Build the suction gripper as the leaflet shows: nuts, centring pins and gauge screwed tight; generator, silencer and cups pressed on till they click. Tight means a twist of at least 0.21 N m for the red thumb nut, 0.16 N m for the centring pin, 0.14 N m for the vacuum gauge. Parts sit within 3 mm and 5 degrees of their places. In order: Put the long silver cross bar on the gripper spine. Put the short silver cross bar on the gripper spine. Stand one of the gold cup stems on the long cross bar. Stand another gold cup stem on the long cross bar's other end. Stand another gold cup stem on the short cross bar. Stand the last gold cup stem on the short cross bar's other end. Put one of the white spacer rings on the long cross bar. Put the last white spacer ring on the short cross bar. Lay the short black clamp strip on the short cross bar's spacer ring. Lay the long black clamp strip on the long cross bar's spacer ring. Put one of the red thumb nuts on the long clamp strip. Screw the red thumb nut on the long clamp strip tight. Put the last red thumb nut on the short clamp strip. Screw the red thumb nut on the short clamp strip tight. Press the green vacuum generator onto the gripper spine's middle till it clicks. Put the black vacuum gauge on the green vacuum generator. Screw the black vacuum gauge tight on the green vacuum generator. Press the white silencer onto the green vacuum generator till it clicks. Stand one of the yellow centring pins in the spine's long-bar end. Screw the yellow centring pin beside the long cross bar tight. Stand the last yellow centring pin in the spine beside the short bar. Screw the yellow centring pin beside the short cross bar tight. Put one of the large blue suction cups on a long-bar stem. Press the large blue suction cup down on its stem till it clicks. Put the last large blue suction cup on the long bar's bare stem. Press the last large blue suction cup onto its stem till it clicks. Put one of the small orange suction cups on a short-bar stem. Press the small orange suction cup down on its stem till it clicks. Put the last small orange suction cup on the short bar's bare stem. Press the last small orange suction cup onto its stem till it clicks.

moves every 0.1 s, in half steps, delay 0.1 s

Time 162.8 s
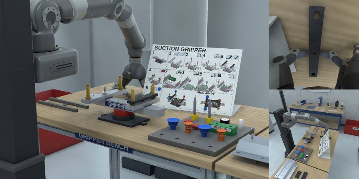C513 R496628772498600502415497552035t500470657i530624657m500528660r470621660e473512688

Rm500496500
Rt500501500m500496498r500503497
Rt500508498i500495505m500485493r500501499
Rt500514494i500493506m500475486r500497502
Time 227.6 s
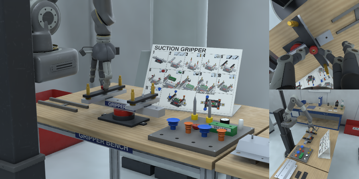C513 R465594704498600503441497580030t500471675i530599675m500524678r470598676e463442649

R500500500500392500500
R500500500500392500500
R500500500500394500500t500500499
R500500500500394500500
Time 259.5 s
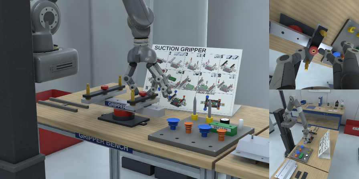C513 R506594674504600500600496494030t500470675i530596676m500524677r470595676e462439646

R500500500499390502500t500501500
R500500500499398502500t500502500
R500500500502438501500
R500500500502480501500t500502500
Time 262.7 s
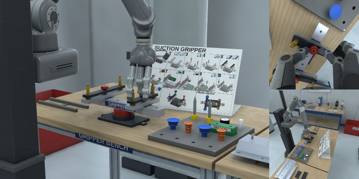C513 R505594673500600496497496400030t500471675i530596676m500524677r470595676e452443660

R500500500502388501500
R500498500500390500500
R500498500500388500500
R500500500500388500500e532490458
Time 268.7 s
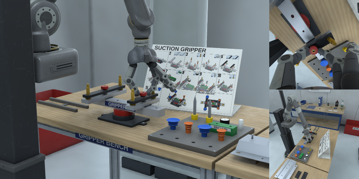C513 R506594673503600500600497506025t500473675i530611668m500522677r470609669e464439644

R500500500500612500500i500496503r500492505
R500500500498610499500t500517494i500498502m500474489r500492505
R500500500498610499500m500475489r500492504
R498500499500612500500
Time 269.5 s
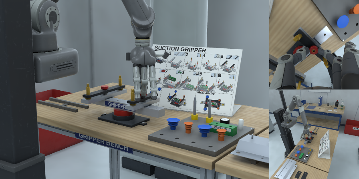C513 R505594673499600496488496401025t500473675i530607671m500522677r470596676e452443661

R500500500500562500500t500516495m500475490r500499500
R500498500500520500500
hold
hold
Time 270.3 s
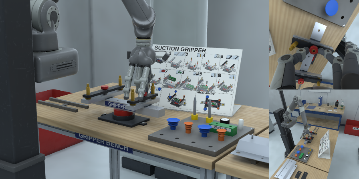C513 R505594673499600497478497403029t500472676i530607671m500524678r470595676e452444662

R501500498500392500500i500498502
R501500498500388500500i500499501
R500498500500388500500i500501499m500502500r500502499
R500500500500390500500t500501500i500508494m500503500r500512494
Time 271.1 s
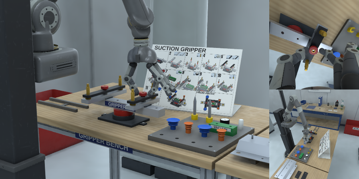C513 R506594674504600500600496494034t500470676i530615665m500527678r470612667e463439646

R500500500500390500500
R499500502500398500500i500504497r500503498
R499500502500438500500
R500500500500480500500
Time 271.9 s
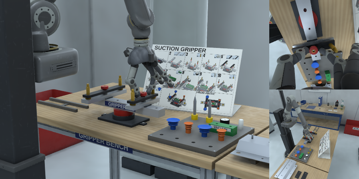C513 R506594674503600502579496561034t500470676i530621660m500527678r470620661e468439639

Rt500512497i500498502m500482494r500499501
R500500500500510500500t500518494i500492506m500473490r500493505
R500500500500548500500t500518494m500475490r500492506
R500500500500588500500t500519493i500492506m500474489r500492506
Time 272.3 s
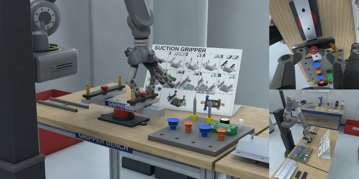C513 R506594674503600502589496546026t500473675i530616664m500522677r470616664e467439641

R500498500500608500500i500492505r500492505e477502529
R501498498500612500500i500492505r500492505
R501500498500610500500i500492505r500492505
R500498500500610500500i500492505r500492505
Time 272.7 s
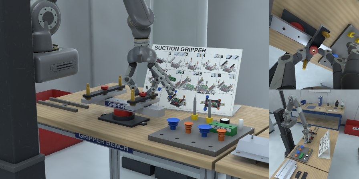C513 R506594673503600499593497463025t500473675i530608669m500522677r470607670e461440648

R500498500500612500500i500492505r500492505
R500500500500612500500i500492504m500474490r500492504
R500500500498610499500i500493503
R498498499498610499500
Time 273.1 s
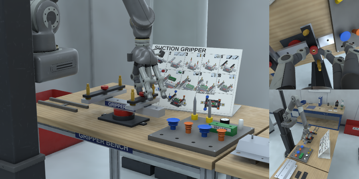C513 R505594673501600497532497405025t500474675i530598675m500522677r470598675e455442657

R498500499498612499500i500496502r500497501
R498500499500604500500
R500498500501562498500
hold
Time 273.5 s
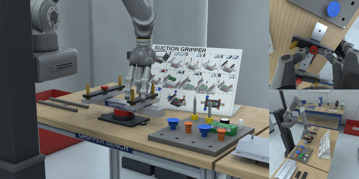C513 R505594673499600497462497408025t500474675i530594676m500522677r470595676e450445663

R501500498500502500500
Rt500517494m500476490
Rt500513496m500481493
R498498499500498500500t500504499m500493498
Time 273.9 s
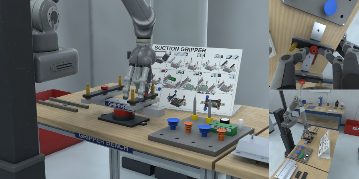C513 R505594673498600497461497408025t500473675i530594677m500522677r470595676e450445664

R500498500500490500500t500499500m500501500
R500500500500450500500t500498500m500502500
R501500498500410500500t500498500m500502500
R501500498500392500500
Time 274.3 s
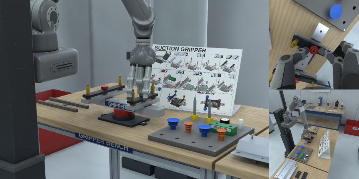C513 R505594673500600496497496400030t500471676i530594677m500524677r470595676e452443660

R500500500500388500500
R500498500500388500500
R500498500500388500500
R500500500502390501500e533490456
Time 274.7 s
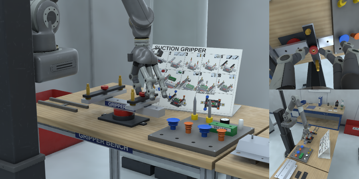C513 R506594673503600497575496434031t500470676i530594677m500525677r470595676e457440653

R502500501502390501500t500501500i500509496m500502500r500509496
R502498501500390500500i500511494r500511494
R499498502500388500500i500510495r500510495
R499500502499388502500
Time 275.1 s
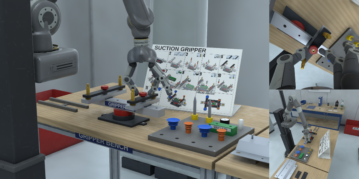C513 R506594674504600501599496516033t500470676i530603672m500526678r470604671e464439644

R501500498499398502500
R501500498500438500500
R500500500
hold
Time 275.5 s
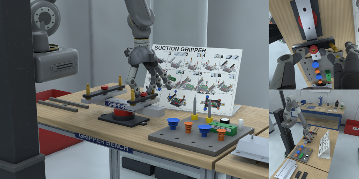C513 R506594674503600502579496561033t500471676i530606671m500527678r470606670e468439639

hold
Rt500499500i500519486m500497501r500518486
Rt500503499i500518487m500497499r500517487
R500500500500502500500t500509498i500510492m500488497r500510493
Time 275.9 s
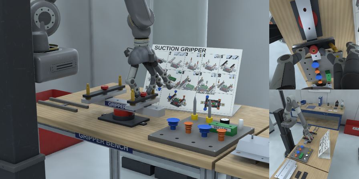C513 R506594674503600502580496560030t500471676i530621660m500524677r470620660e468439639

R500500500500510500500t500515495i500497502m500480492r500496503
R500500500500548500500t500519494i500492506m500475490
R500500500500588500500i500492506r500492506
R500500500500608500500t500519494i500492505m500475490r500492505
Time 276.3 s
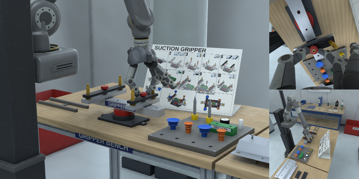C513 R506594674503600501596497528026t500474675i530614665m500522677r470615665e465439643

R500500500500612500500i500492505r500492505e475502532
R501500498500612500500i500492505m500474490r500492505
R501500498500612500500i500492505r500492505
R500500500500610500500i500492505r500492504
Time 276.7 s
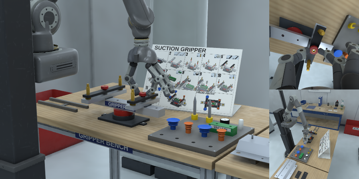C513 R505594673502600498582497443025t500474675i530605671m500522677r470605671e460440650

R501500498498610499500i500491504m500475490r500492504
R501500498498610499500t500517494i500493503r500493504
R498500499498610499500i500495502m500477491
R498500499500610500500t500516494m500478491r500496502
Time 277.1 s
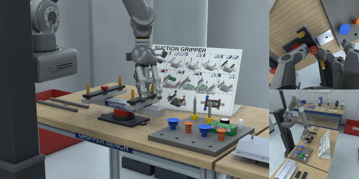C513 R505594673500600496510496401025t500474675i530596675m500522677r470597675e453443659

R498500499500604500500i500498501
R500500500498564499500m500479492
hold
hold
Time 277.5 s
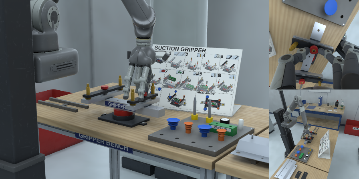C513 R505594673498600496461496408025t500474675i530595676m500522677r470594676e450445664

hold
Rt500508498m500489497
R499500497500490500500t500499500m500499500
R499500497500452500500t500498500m500501500
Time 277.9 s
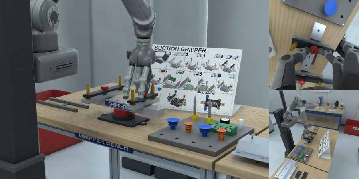C513 R505594673499600496465496407027t500473676i530595676m500523678r470594676e450445664

R501500498502410501500t500498500m500503500e526484464
R503500499502392501500
R503498499500388500500
R500498500500388500500
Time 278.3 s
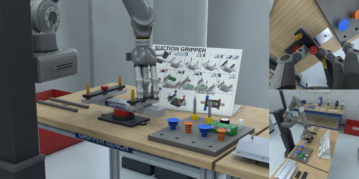C513 R506594673501600496540496409032t500470676i530595676m500525678r470594676e455442656

R499500502500388500500
R500500500502390501500t500500499
R500500500502390501500i500506497m500501500r500505498
R500500500500388500500i500514493r500513493
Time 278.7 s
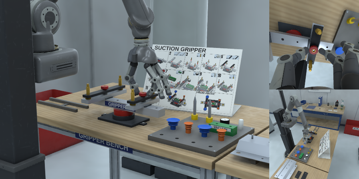C513 R506594673503600499596496472032t500470675i530595676m500526678r470595676e461440648

R502498501500388500500m500501500r500513493
R501498503500390500500t500500501i500516491m500501500r500515491
R500500500500398500500r500511493
R500500500499438502500r500508495
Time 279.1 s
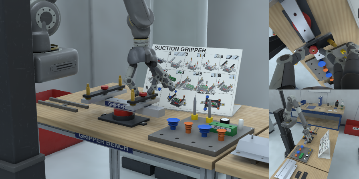C513 R506594674504600502584496553034t500470676i530614666m500527678r470612667e467439640

R500500500
Ri500501499
Ri500501499
Ri500509492m500497500r500509493
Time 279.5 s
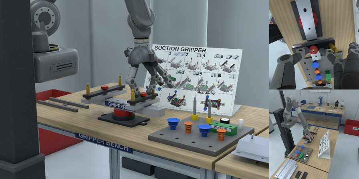C513 R506594674503600502579497561034t500470676i530616664m500527678r470616664e468439639

Rt500503499i500508493m500496499r500508494
Rt500509497i500502498m500488496r500502499
R500500500500502500500t500516495i500493506m500479492r500496504
R500500500500510500500t500519493i500492506m500475490r500491507
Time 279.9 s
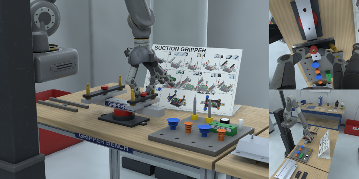C513 R506594674503600502580497560027t500472675i530620661m500522676r470621660e468439639

R500500500500548500500i500492506r500491507e493498510
R500500500500588500500t500519493i500492506m500475490r500493505
R501500498500608500500i500492505r500497502
R501500498501612498500i500492505r500499501
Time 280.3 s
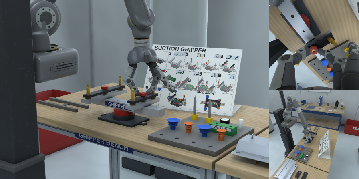C513 R506594674503600500600497506026t500473675i530610668m500522676r470607671e464439644

R500500500501612498500t500518494i500492505
R500500500500612500500i500492505
R500500500500610500500
R500500500498610499500
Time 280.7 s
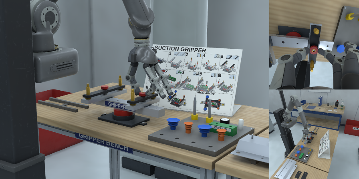C513 R506594673502600498569497427026t500473675i530601674m500522676r470608670e458441653

R499500497500612500500
R498500499500612500500
R498500499500610500500
R500500500500602500500e479514530
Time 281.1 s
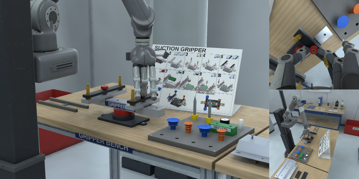C513 R505594673500600497488497401026t500473675i530599675m500522676r470609670e452444661

R500500500500562500500
R500500500500520500500
hold
hold
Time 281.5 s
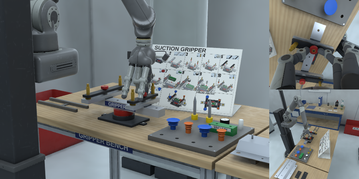C513 R505594673499600497461497408026t500473675i530599675m500522676r470609670e450445663

Rt500514496m500481493r500499500
R500500500500490500500t500505499m500493498r500499500
R501500498500450500500t500499500m500501500r500501500
R501500498500408500500t500498500m500502500r500501500
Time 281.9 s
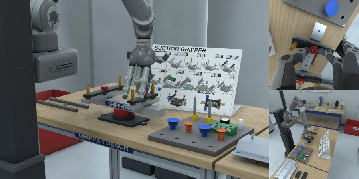C513 R505594673499600497477497403028t500472676i530599675m500523677r470607670e451444662

R501500498500392500500r500501500
R500500500500390500500
R500498500500390500500
R500500500500388500500
